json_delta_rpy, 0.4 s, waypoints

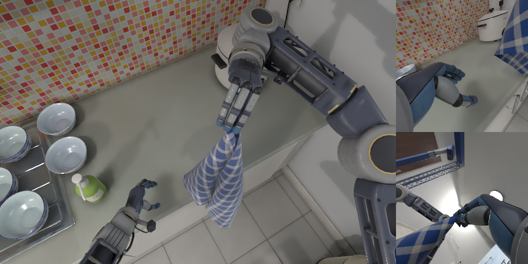R 656 -51 1400, -49 69 -53, -52 26 82, 0, tips 11 38 105, 18 40 105, 3 41 106, -10 39 103. L 755 123 956, -2 -58 -82, -96 24 -15, 52, tips 12 -7 104, 18 -72 105, 4 -72 105, -11 -72 102. Camera 503 102 1759, 42 -23 -88, -49 -87 0

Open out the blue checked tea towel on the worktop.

{"right": {"position": {"x": -0.4, "y": 0.5, "z": -0.2}, "rotation": {"roll": 0.0, "pitch": 0.0, "yaw": 0.1}, "thumb": {"thumb_x": 9.3, "thumb_y": 42.2, "thumb_z": -28.7}, "index": {"index_x": -4.1, "index_y": -25.4, "index_z": -16.0}, "middle": {"middle_x": 1.8, "middle_y": -13.2, "middle_z": -8.1}, "ring": {"ring_x": 0.0, "ring_y": 0.3, "ring_z": 0.0}}, "left": {"position": {"x": -12.8, "y": -21.9, "z": -19.1}, "rotation": {"roll": -14.9, "pitch": 9.7, "yaw": -19.3}, "grip": 0.66, "thumb": {"thumb_x": 0.1, "thumb_y": 0.2, "thumb_z": 0.0}, "index": {"index_x": 0.0, "index_y": -0.6, "index_z": 0.0}, "middle": {"middle_x": 0.0, "middle_y": -0.2, "middle_z": 0.0}, "ring": {"ring_x": 0.0, "ring_y": -0.2, "ring_z": 0.0}}}
